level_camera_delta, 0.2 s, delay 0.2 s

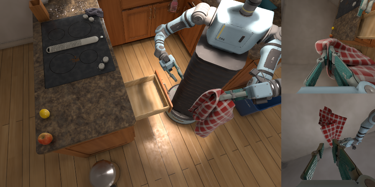R 202 713 452, 36 -18 -92, 85 -34 40, 25. L 323 553 252, -92 38 -5, 33 87 36, 3. Camera 1970, 0 90 44, 100 0 0

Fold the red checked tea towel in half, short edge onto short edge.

R498501493501492498515 L505499507500508502497
